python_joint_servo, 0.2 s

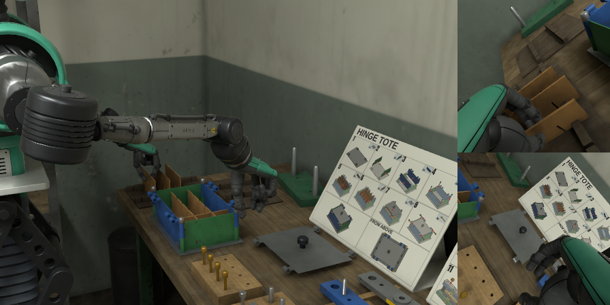R joints 46 87 -60 115 79 -41 4, 436 -329 203, 0 0 -100, 90 43 0, 31, tips 15 24 124, 24 70 125, 6 70 125, -10 40 66, -22 39 60. L joints 26 78 -65 115 18 -38 71, 404 319 61, 5 0 -100, -100 0 -5, 6, tips 15 -35 124, 24 -56 126, 7 -57 125, -10 -40 66, -22 -39 60. Torso joints 419. Base. Camera -39 -1276 664, 39 87 -31, 91 -41 0
right.servo_j([0.812, 1.515, -1.055, 2.001, 1.385, -0.721, 0.071])
right.gripper.move(0.031)
right.move_thumb(0.015, 0.024, 0.124)
right.move_index(0.024, 0.070, 0.125)
right.move_middle(0.006, 0.070, 0.125)
right.move_ring(-0.010, 0.040, 0.066)
right.move_little(-0.022, 0.039, 0.060)
left.servo_j([0.460, 1.367, -1.130, 2.012, 0.309, -0.667, 1.238])
left.gripper.move(0.006)
left.move_thumb(0.015, -0.035, 0.124)
left.move_index(0.024, -0.056, 0.126)
left.move_middle(0.007, -0.057, 0.125)
left.move_ring(-0.010, -0.040, 0.066)
left.move_little(-0.022, -0.039, 0.060)
torso.move(0.419)
base.move(0.000, 0.000, 0.000)

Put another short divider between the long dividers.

left.gripper.move(0.000)
left.move_thumb(0.015, -0.039, 0.124)
left.move_index(0.024, -0.050, 0.126)
left.move_middle(0.007, -0.051, 0.125)
left.move_little(-0.021, -0.039, 0.060)
